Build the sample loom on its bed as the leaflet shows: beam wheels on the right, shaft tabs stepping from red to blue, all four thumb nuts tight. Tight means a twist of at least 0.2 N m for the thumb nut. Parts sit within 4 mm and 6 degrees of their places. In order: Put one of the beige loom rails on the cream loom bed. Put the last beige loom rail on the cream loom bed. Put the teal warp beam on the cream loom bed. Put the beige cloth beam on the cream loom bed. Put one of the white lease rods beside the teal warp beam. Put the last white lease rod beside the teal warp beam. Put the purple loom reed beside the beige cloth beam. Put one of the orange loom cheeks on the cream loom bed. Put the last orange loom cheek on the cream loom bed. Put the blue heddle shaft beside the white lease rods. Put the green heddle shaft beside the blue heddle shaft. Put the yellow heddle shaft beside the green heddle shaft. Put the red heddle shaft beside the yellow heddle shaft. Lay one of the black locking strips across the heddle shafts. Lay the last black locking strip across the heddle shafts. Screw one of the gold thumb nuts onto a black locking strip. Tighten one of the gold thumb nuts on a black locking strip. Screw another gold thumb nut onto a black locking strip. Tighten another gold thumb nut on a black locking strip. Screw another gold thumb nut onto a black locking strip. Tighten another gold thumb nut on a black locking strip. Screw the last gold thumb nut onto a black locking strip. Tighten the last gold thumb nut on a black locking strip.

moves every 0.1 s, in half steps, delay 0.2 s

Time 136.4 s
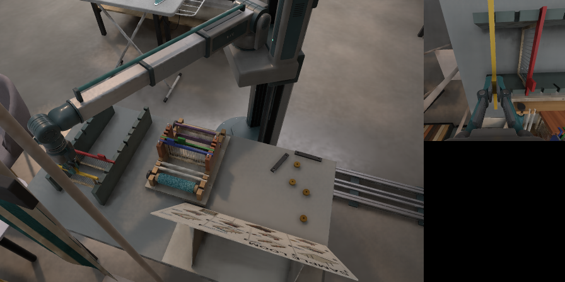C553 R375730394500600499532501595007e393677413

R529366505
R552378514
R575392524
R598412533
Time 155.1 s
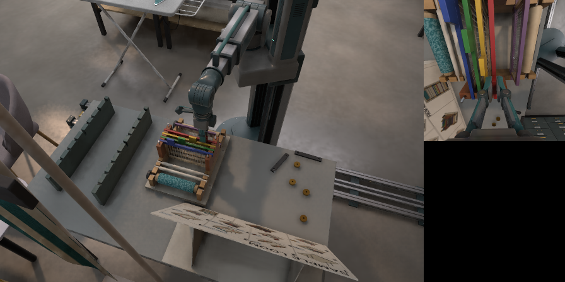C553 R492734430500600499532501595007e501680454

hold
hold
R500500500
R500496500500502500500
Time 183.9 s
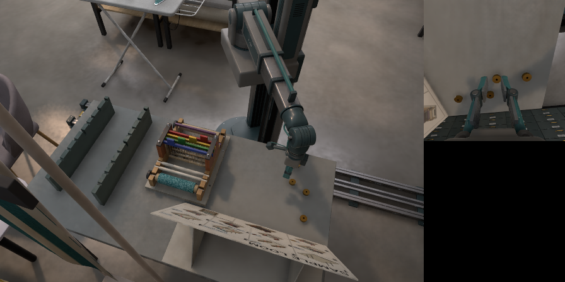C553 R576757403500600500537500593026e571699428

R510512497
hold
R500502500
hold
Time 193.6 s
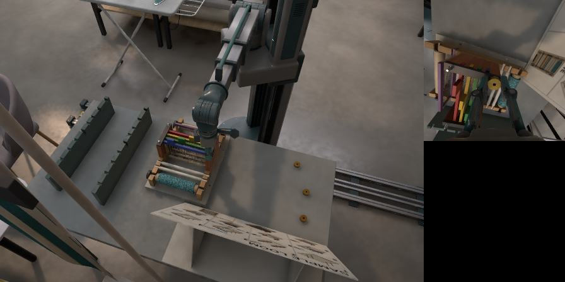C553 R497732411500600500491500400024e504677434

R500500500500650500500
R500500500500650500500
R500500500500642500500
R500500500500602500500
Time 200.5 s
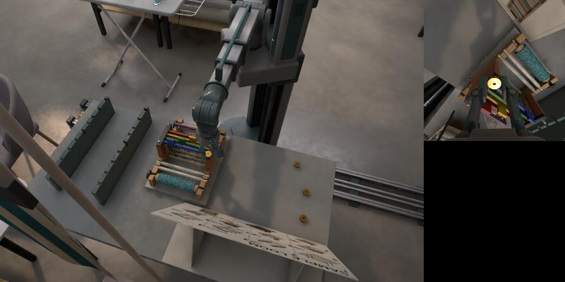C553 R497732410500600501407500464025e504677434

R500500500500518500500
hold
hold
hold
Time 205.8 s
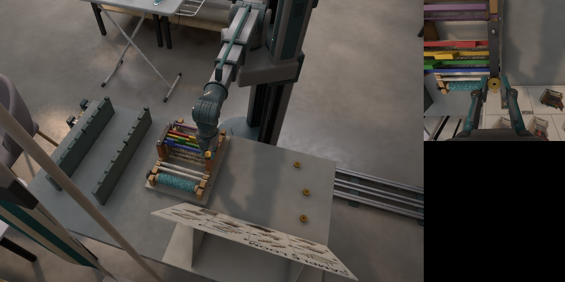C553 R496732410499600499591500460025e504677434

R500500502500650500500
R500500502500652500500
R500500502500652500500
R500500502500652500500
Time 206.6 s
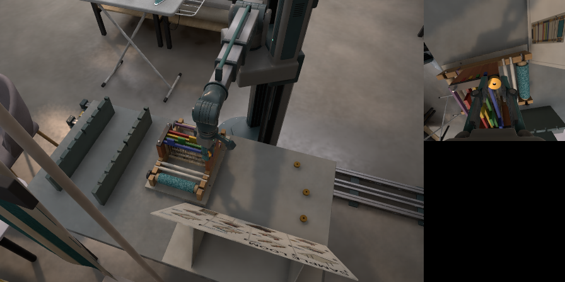C553 R497732411500600501440500420025e504677434

R500500500500642500500
R500500500500602500500
R500500500500554500500
hold
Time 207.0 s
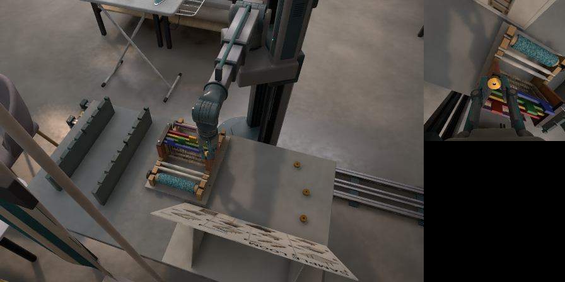C553 R497732410500600500400500494025e504677434

hold
hold
hold
R500500500500450500515
R500500500500400500506
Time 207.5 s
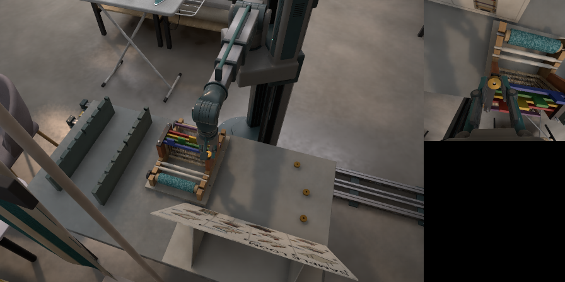C553 R497732410500600500400500508025e504677434

R500500500500364500500
R500498500500352500500
R500498500500350500500
R500500500500348500500
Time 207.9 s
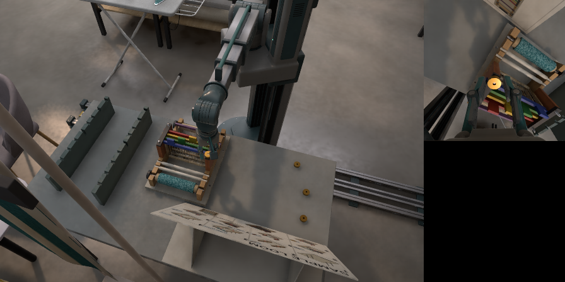C553 R497732410500600500407500464040e504677434

R500500500500350500500
R500500500500350500500
R500500500500350500500
R500500500500348500500
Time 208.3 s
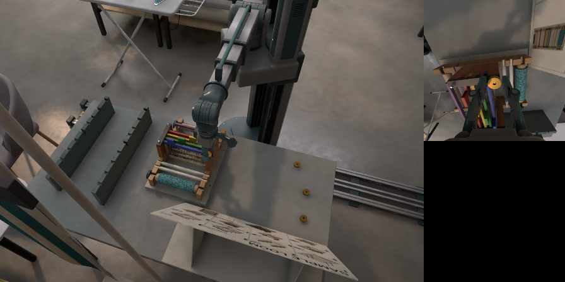C553 R497732411500600500470500405031e504677434

R500500500500348500500
R500500500500348500500
R500500500500350500500
R500500500500350500500
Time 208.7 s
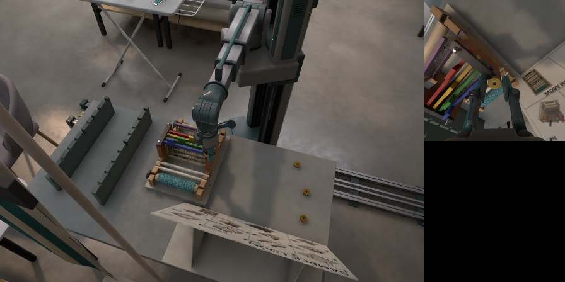C553 R496732411500600500556500417031e504677434

R500500500500350500500
R500500500500348500500
R500500500500348500500
R500502500500348500500
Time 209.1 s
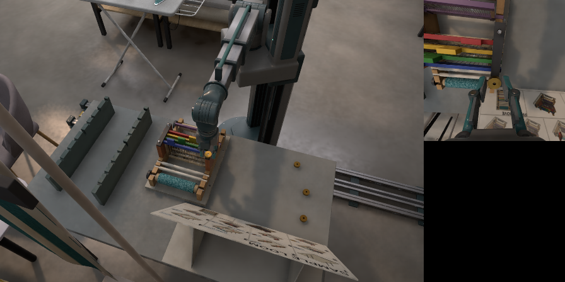C553 R496732410500600499600500492031e504677434

R500502500500350500500
R500500500500350500500
R502500500500350500500
R502500500500348500500
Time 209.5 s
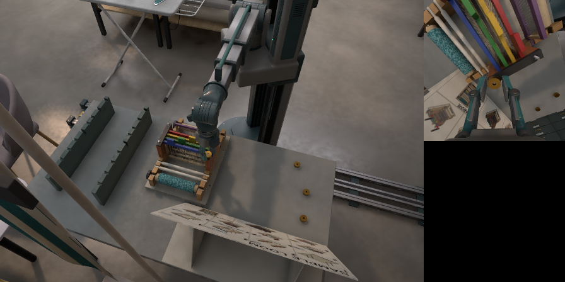C553 R496732409501600500568500573031e503677434

R500500500500348500500
R498500500500348500500
R498500500500350500500
R500500500500358500500
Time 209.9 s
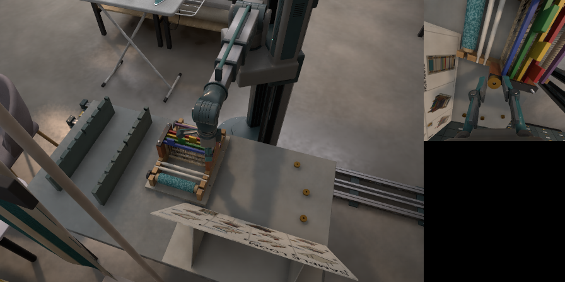C553 R497732409501600500485500599031e504677433

R500500500500398500500
hold
hold
hold
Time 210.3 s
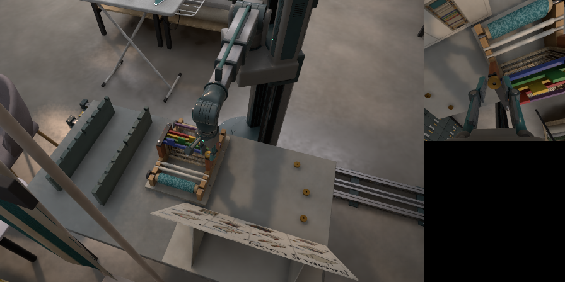C553 R497732409500600501418500557031e504677433

hold
R500500500498550500469
R500500500498600500500
R500500500500636500500
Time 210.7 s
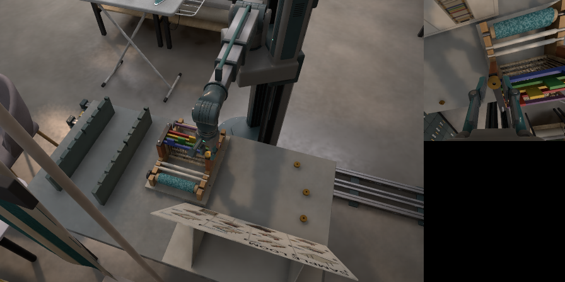C553 R497732409500600501414500550031e504677433

R500500500500648500500
R500500500500650500500
R500500502500652500500
R500500500500650500500
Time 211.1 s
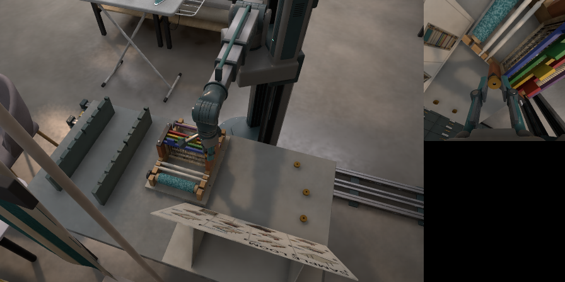C553 R497732409500600500464500593026e504677434

R500500500500652500500
R500500500500652500500
R500502502500652500500
R500502502500650500500
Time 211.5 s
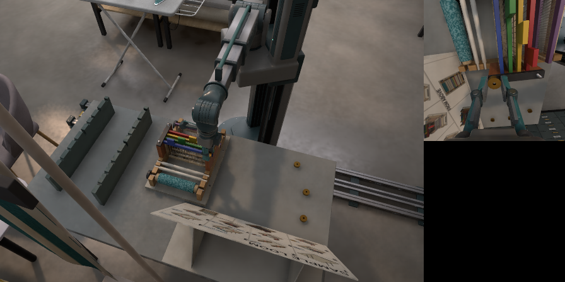C553 R496732409500600500550500586025e504677434

R500502502500650500500
R500502502500650500500
R500502502500652500500
R500502502500652500500
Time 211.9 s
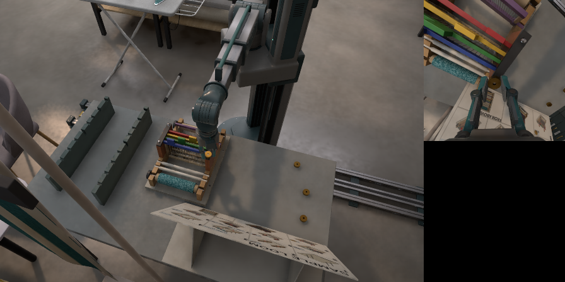C553 R496732410500600499599500515025e504678434

R500502502500652500500
R500502502500650500500
R500502502500650500500
R500502502500652500500
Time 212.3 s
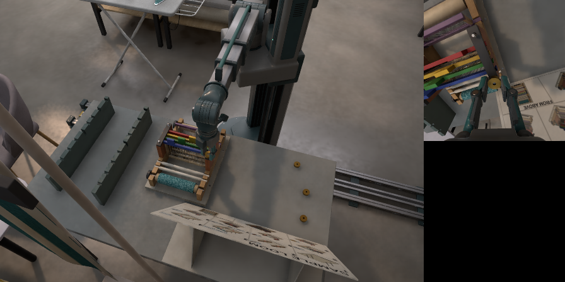C553 R496732410499600500573500432025e504678434

R500502502500652500500
R500502502500652500500
R500502502500650500500
R500502502500650500500
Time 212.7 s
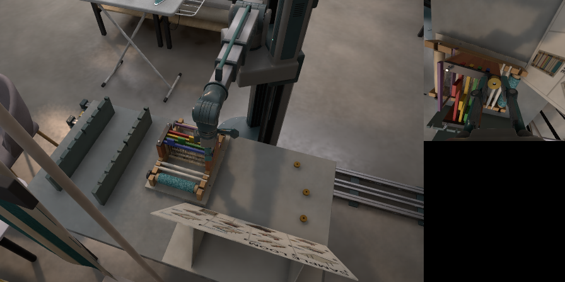C553 R497732411499600500492500400025e504678434

R500502502500652500500
R500500502500652500500
R500500502500644500500
R500500500500602500500
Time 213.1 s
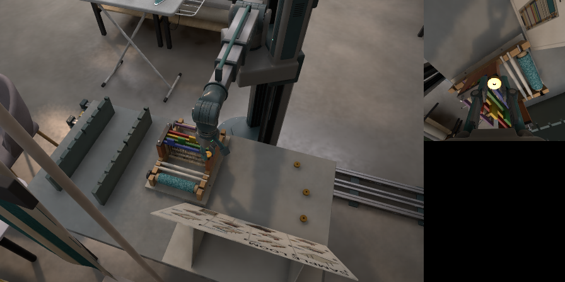C553 R497732410500600501417500444025e504678434

hold
hold
hold
hold
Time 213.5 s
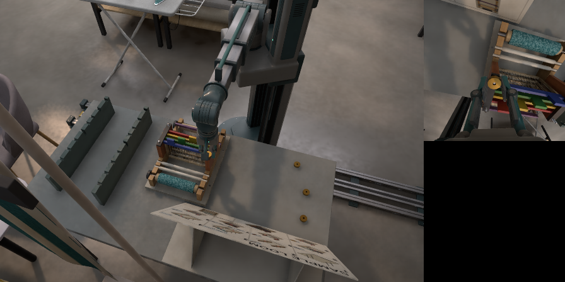C553 R497732410500600501400500506025e504678434

R500500502500450500515
R500500502500400500505
R500500502500364500500
R500500502500354500500
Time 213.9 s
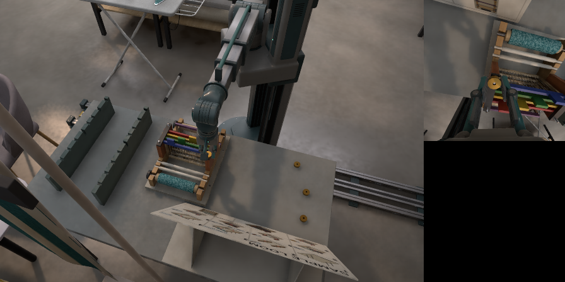C553 R497732410500600501400500502025e504678434

R500500500500350500500
R500500500500348500500
R500500500500348500500
R500500500500350500500
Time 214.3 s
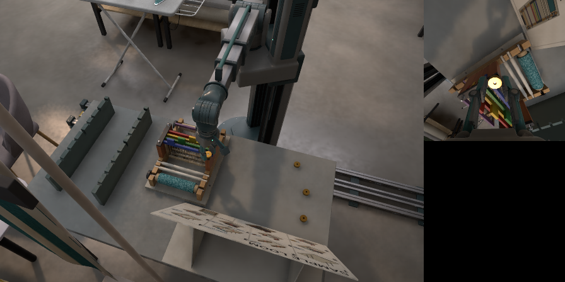C553 R497732411500600501431500427030e504678434

R500500498500350500500
R500500498500350500500
R500500498500348500500
R500500500500348500500
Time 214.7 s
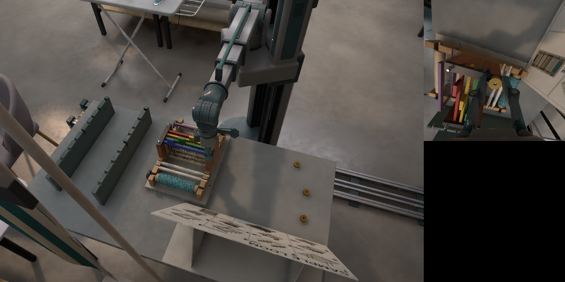C553 R496732411499600500514500401030e504678434

R500500500500348500500
R500500500500350500500
R500500500500350500500
R500500500500350500500
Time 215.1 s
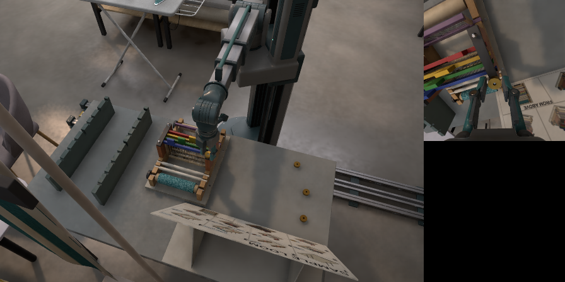C553 R496732410499600499586500450030e504678434

R500500500500348500500
R500500500500348500500
R500500500500348500500
R500500500500350500500
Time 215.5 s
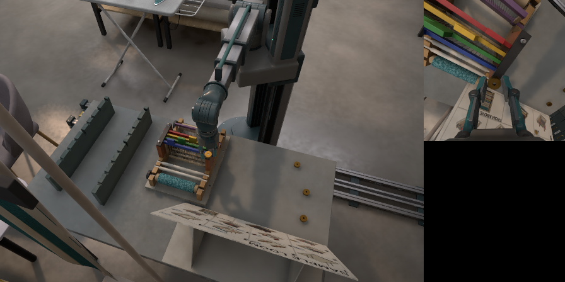C553 R496732410500600499593500536030e504678434

R500500500500350502500
R500500500500350502500
R500500500500348500500
R500500500500348500500
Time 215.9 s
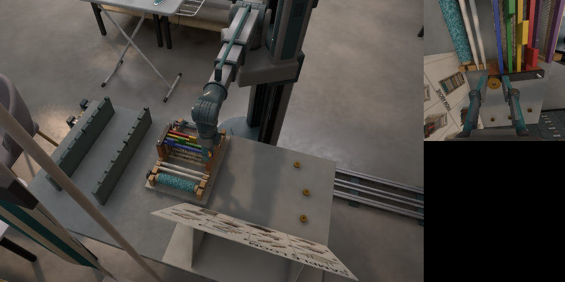C553 R496732409501600500530500595030e503678434

R500500500500348500500
R500500500500358500500
R500500500500400500500
R500500500500446500500
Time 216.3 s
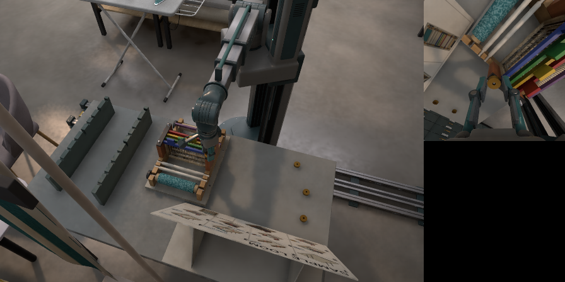C553 R497732409500600500444500583030e504678434

hold
hold
hold
hold
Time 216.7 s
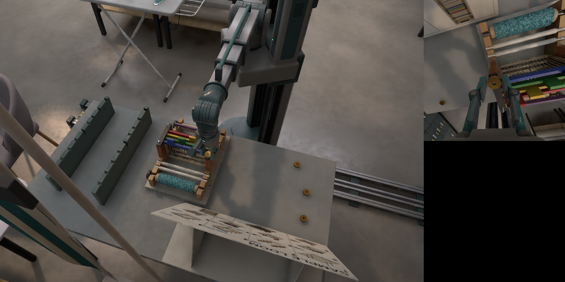C553 R497732410500600500413500550030e504678434

R500500500500550500469
R500500500500600500500
R500500500500638500500
R500500500500648500500
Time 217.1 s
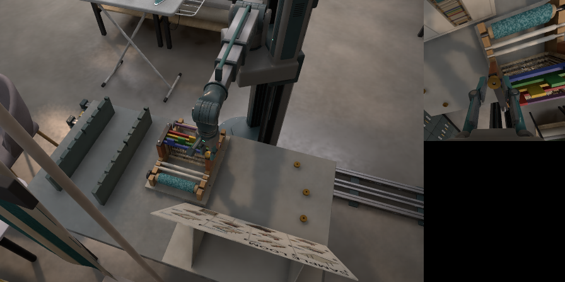C553 R497732409500600500421500562030e504678434

R500500500500650500500
R498500500500652500500
R498502500500652500500
R498502500500652500500
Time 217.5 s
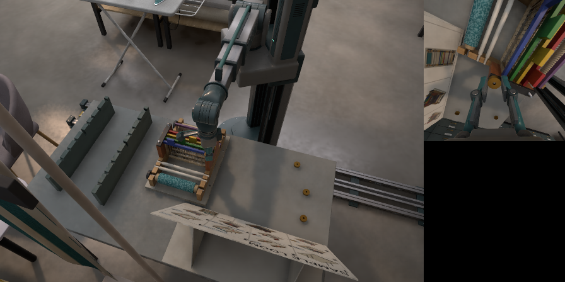C553 R497732409500600500496500600026e504678434

R500502500500650500500
R500500500500650500500
R500500502500650500500
R500500502500652500500
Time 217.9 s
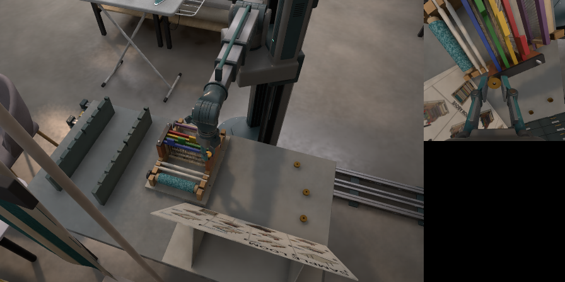C553 R496732409500600499576500565026e504678434

R500500502500652500500
R500500502500652500500
R500500502500652500500
R500500502500652500500
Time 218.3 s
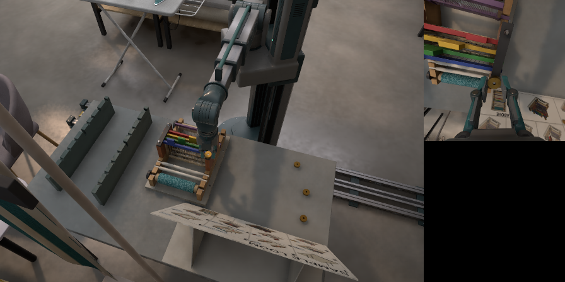C553 R496732410500600499598500481026e504678434

R500500502500650500500
R500500502500650500500
R502500502500652500500
R502500502500648500500
